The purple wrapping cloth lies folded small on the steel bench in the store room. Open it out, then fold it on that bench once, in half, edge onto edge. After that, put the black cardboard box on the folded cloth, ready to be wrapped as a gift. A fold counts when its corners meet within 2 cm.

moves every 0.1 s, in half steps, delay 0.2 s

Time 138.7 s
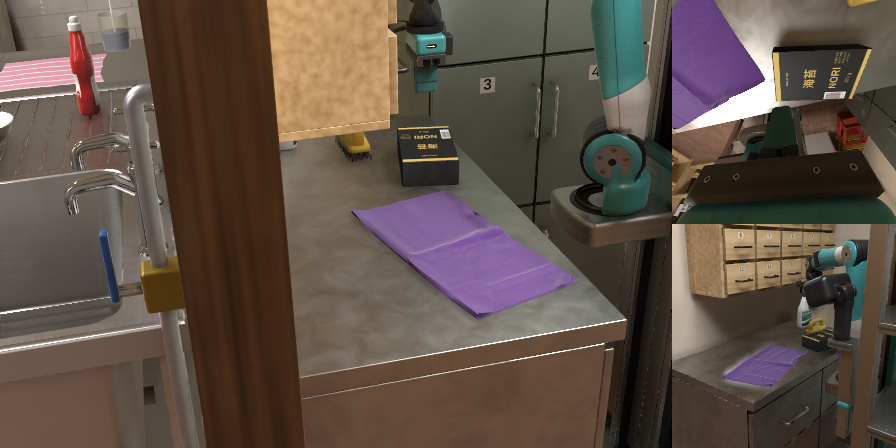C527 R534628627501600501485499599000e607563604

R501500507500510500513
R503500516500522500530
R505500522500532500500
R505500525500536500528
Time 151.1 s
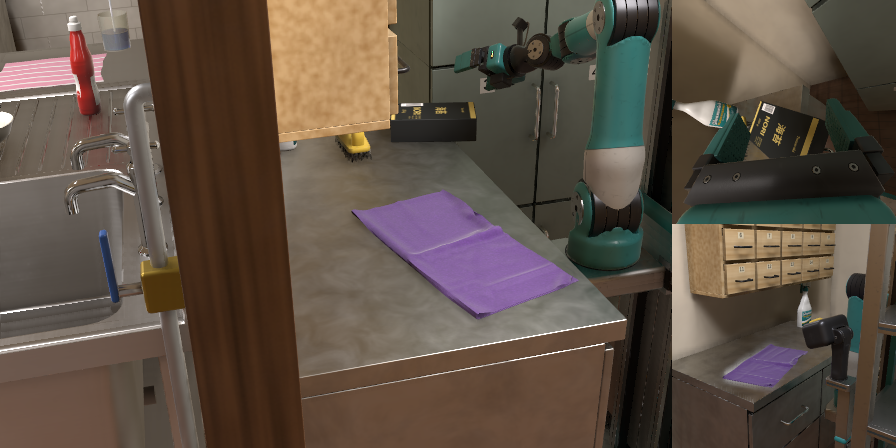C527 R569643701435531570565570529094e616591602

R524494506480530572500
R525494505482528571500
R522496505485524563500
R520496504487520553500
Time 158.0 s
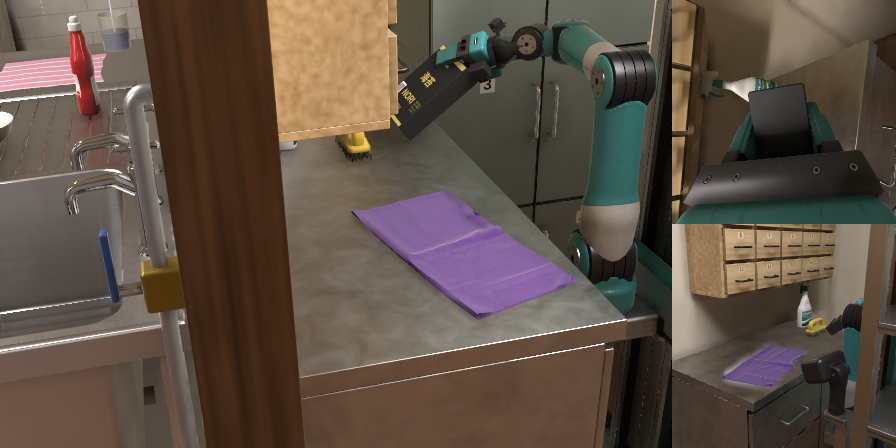C527 R548634686418541541557570543052e616617599

R476478475515482471500
R476482475515482471500
R475486477515484471500
R474490475512484471500
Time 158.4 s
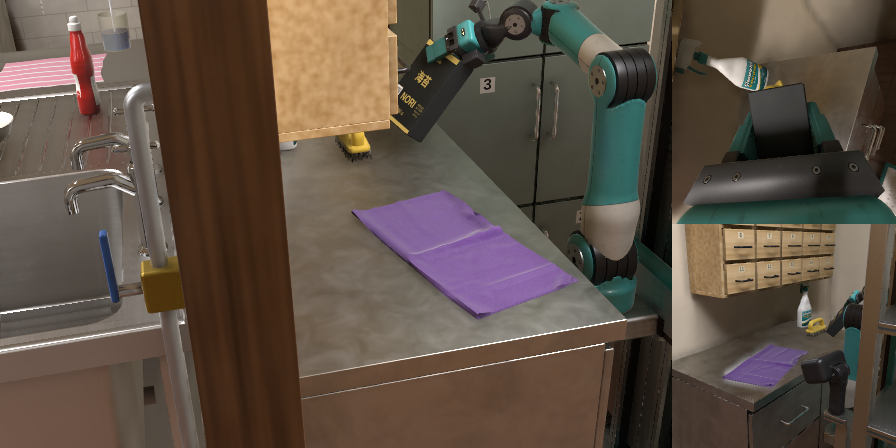C527 R543629681424555536564551557052e616617601

R474492472512484471500
R475496474513484473500
R474498472515484471500
R474502472514484470500
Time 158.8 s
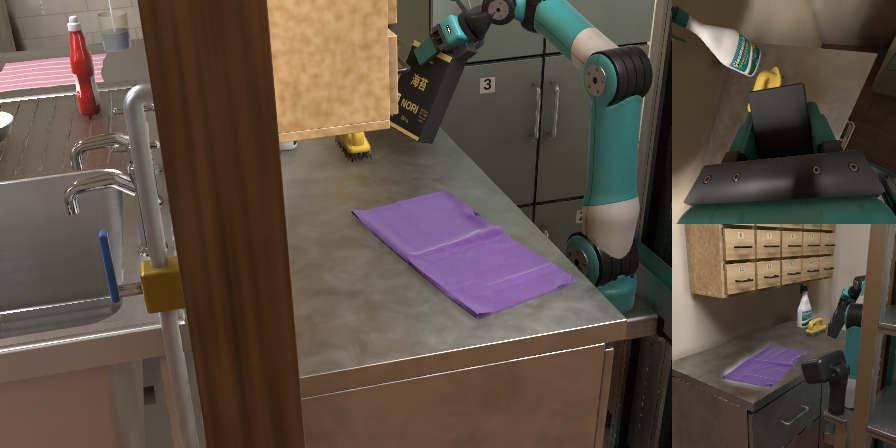C527 R538628676434567534566530569052e614617603

R475504471515484471500
R475508471513484473500
R479506476510488478500
R486506483507492484500
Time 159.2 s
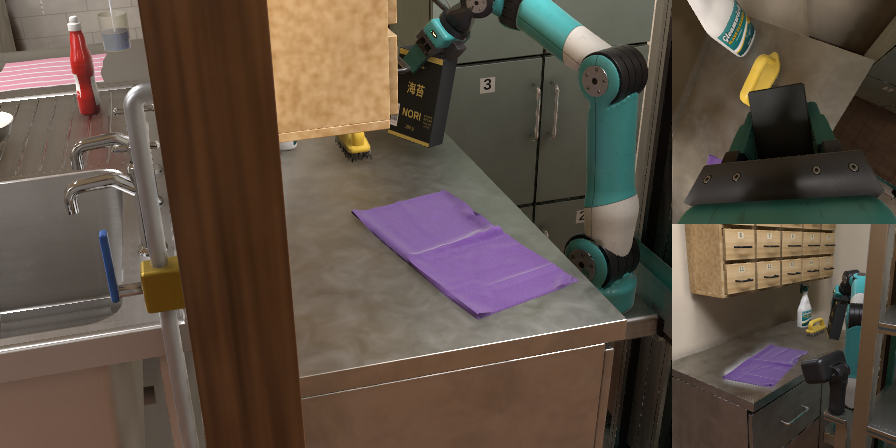C527 R532629670446577534561508579052e613617604

R494502490505494490500
hold
hold
hold
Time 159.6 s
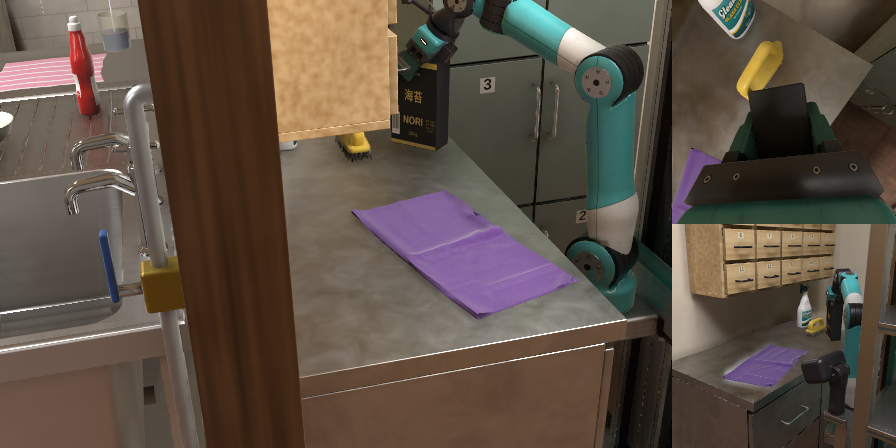C527 R530630668451580535557500582052e612617604

R495496473499494498500
R489494444499486498500
R485490421500478500500
R483488407500474500500
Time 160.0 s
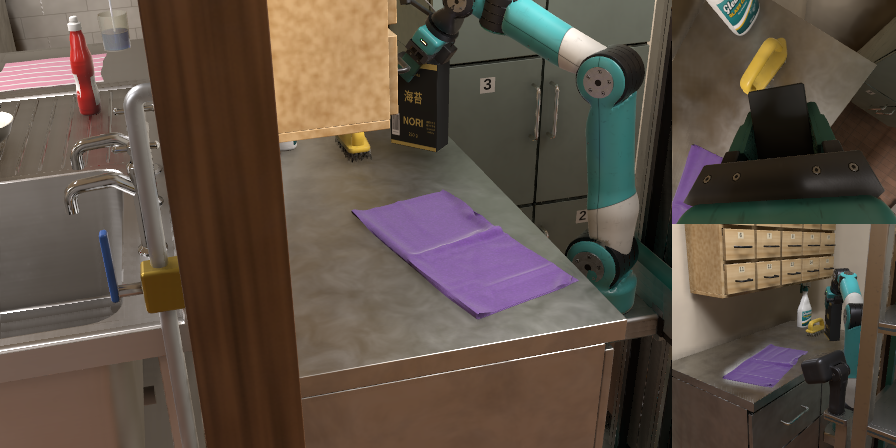C527 R529630662450580532554500584052e613617603

R482488399500472500500
R483488394500472500500
R485490397499472498500
R490490396499470498500
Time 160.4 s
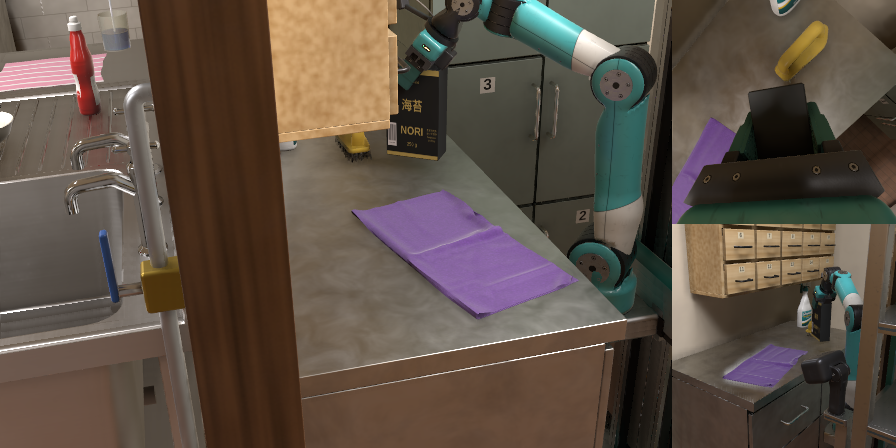C527 R525628642444580522536500593052e618617600

R491494394500470500500
R495494393500470500500
R498494393500470500500
R501496394500470500500
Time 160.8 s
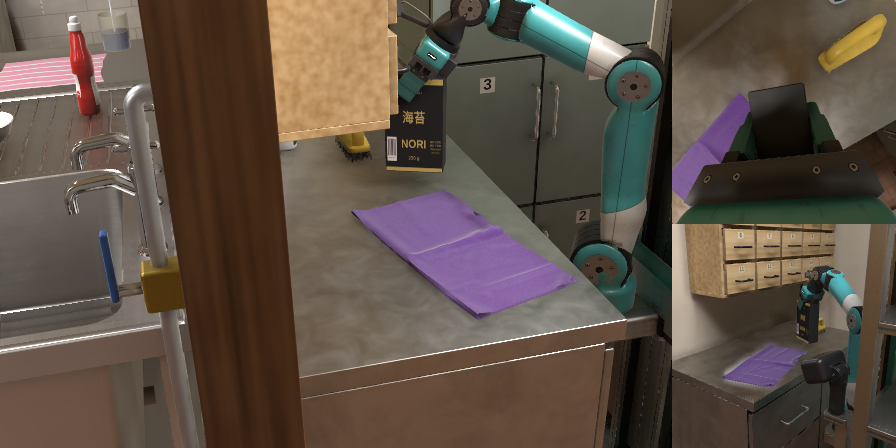C527 R523626617441580508513500599052e622617599

R504496394500472500500
R507496394500472500500
R511498396500470500500
R515498395500470500500
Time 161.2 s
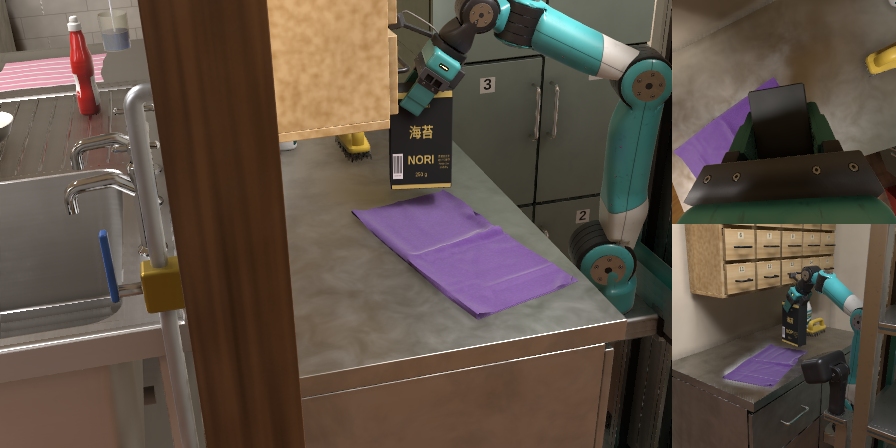C527 R524625595441580496492499600052e625617601

R521496398499472498500
R525496397500472500500
R529498402500474500500
R533498400500474500500
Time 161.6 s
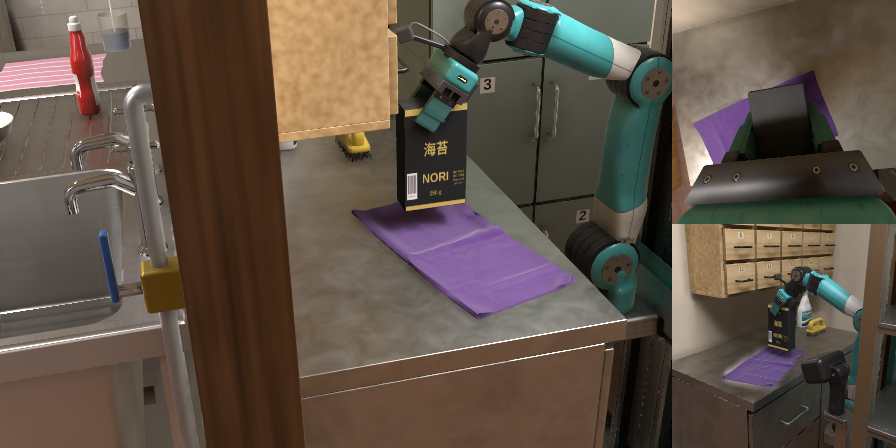C527 R529625573443580484472499596052e624618604

R534498402500474500500
R534500405500474500500
R530504419499478498500
R526510435499482498500
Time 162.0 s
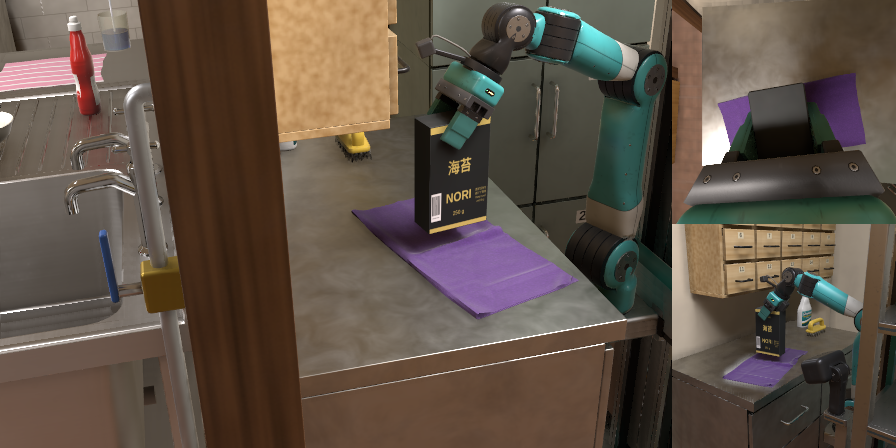C527 R535625555446580475457499590052e621617605

R514524464500490500500
R505532488500496500500
R502524499
hold
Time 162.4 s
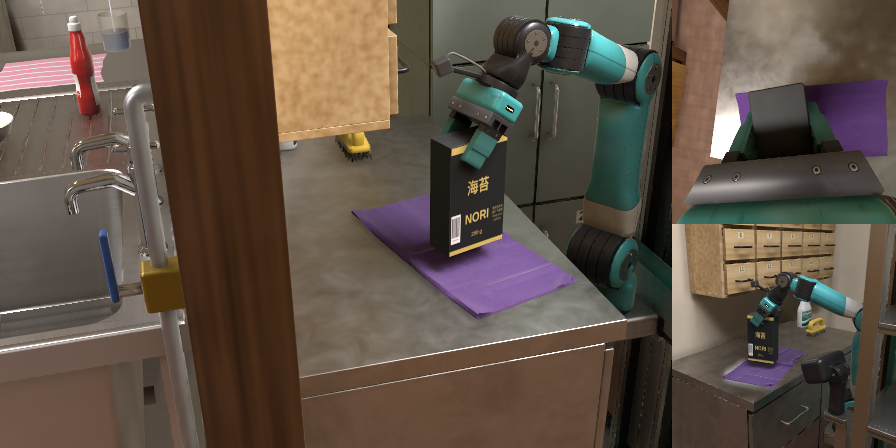C527 R538630546449580470449500586052e621617606

hold
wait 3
R500502500
R500506500
R501510502
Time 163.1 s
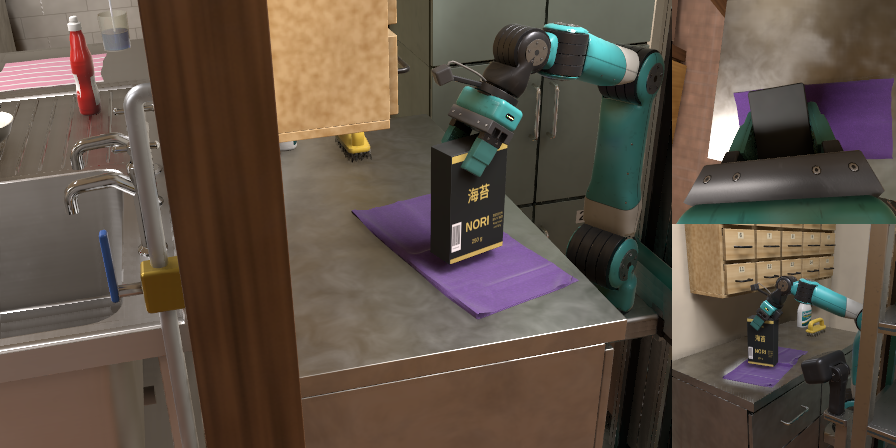C527 R539631546449580470449500586052e621617606

R501510502
R500508500
R500508500
R500508500
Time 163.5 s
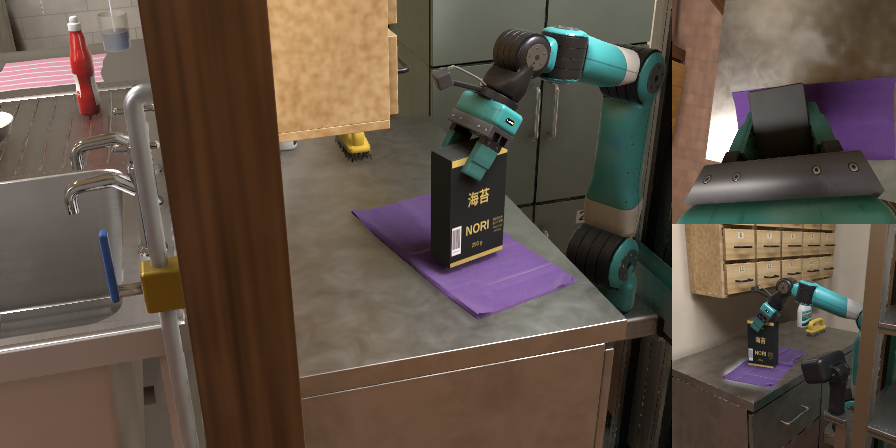C527 R539634546449580470449500586052e622617607

R500508500
R500508500
R501510502
R500498500
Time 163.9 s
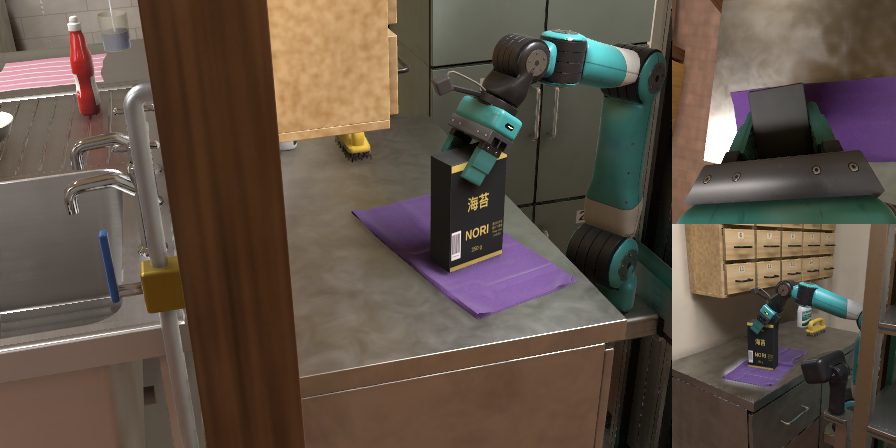C527 R538636546449580470449500586052e623618607

R500498500
hold
hold
hold
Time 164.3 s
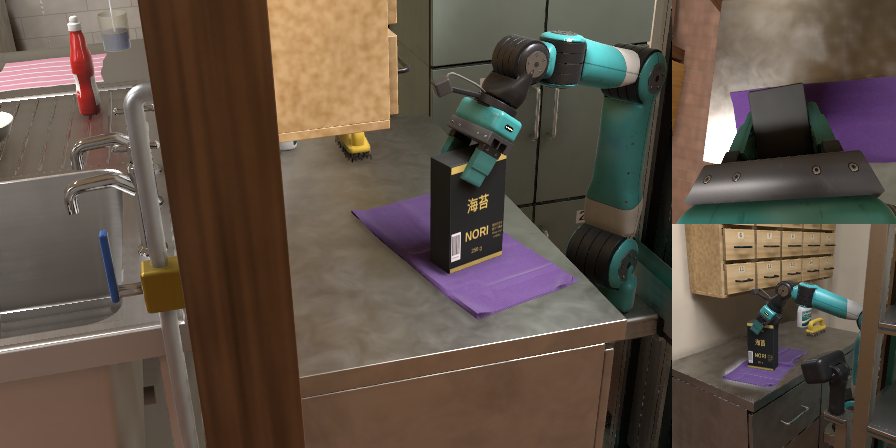C527 R539636546449581470449500586052e623618607

hold
hold
R500500500
R500502500500500500522
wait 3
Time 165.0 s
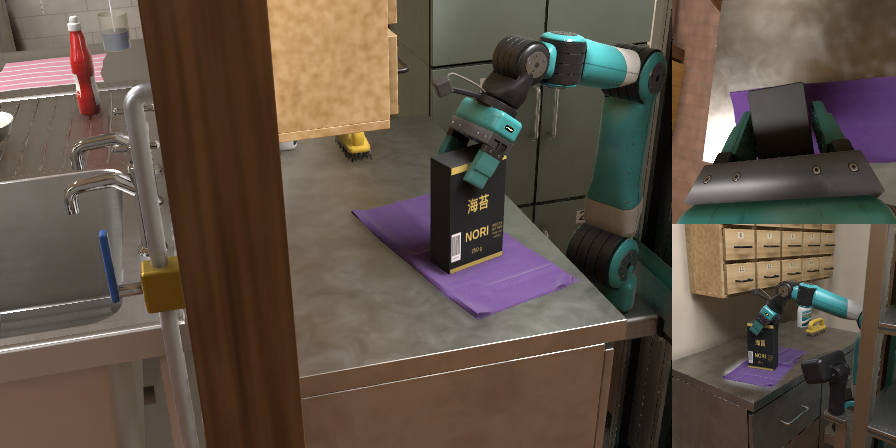C527 R539636546449580470449500586074e623618607

R500500500500500500520
hold
hold
hold
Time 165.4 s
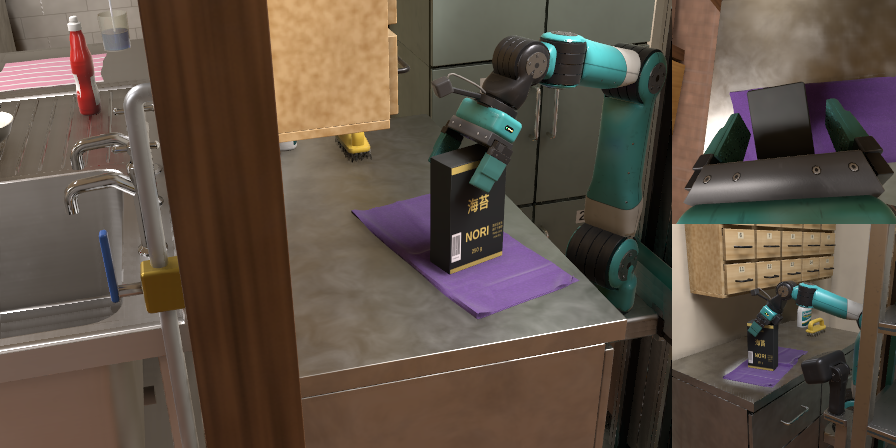C527 R539636546449580470449500586094e623618607

hold
R500498500
R500490500
R500470500498500504500
R497448500495502507500
R495426504493504511500
R489418512495506512500
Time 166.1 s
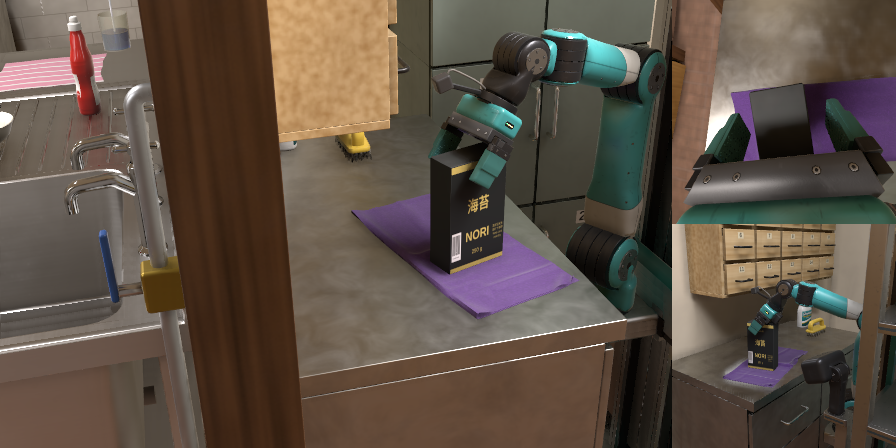C527 R539632546447579469449500586094e622617607

R484438540495514510500
R476464571497520508500
R472480593498522507500
R471490601500524506500
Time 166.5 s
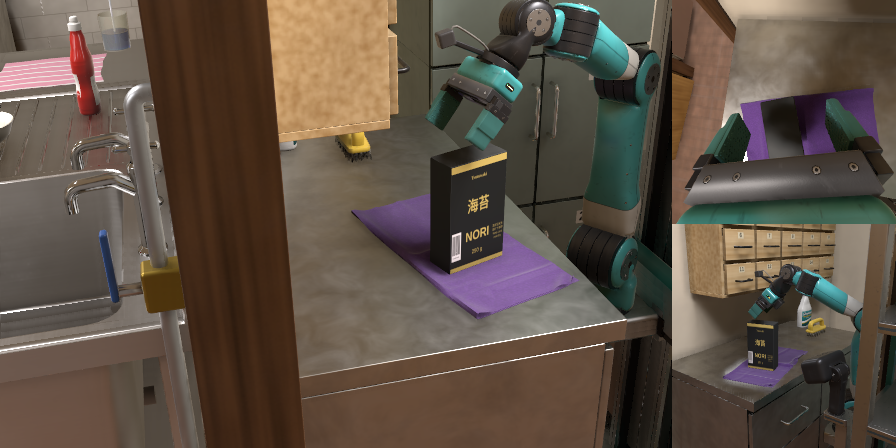C527 R536617552440574470456500590094e621617606

R471492604500524506500
R470494600497524505500
R475496582498520504500
R485496560500514503500
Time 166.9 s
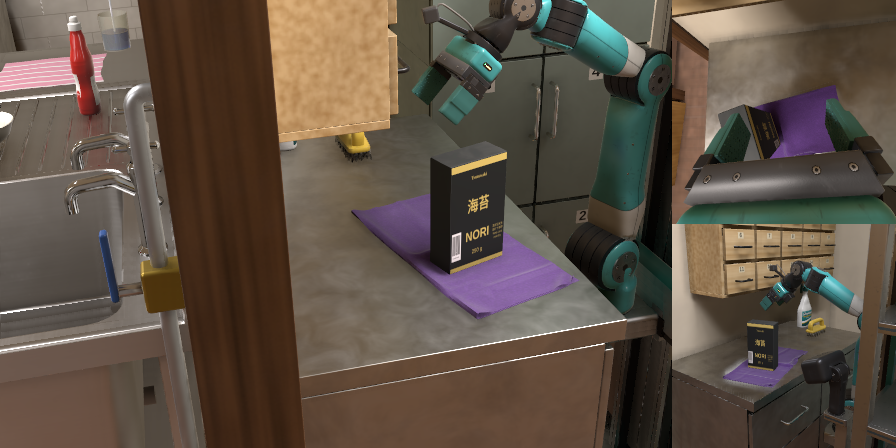C527 R530615573432571480471500596094e628618605

R493496529
hold
R498500501
hold
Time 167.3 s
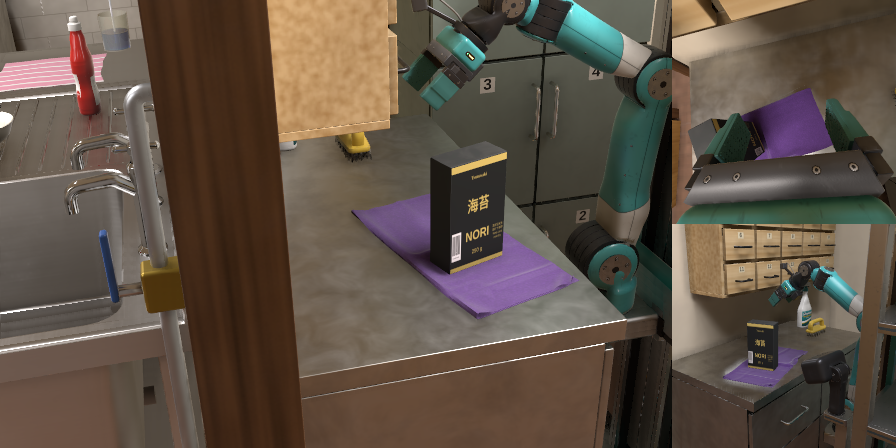C527 R527614584430570486480500598094e629618603

hold
hold
hold
hold
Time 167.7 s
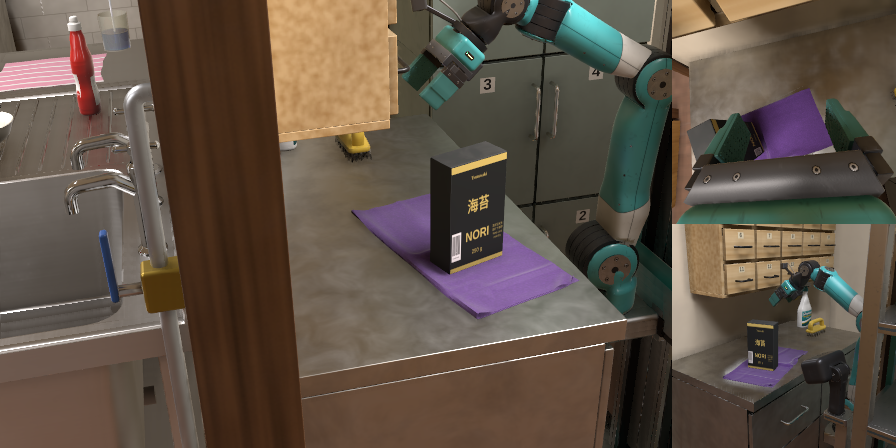C527 R527614584430570486480500598094e629618603

hold
hold
hold
hold
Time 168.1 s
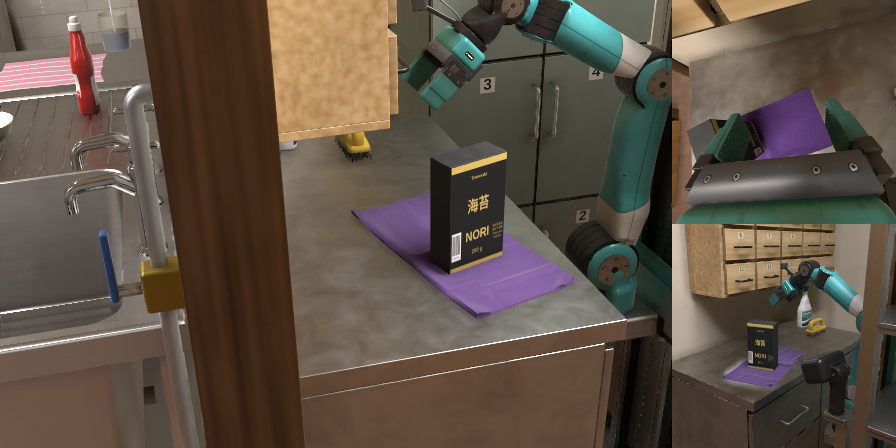C527 R527614584430570486480500598094e629618603

done
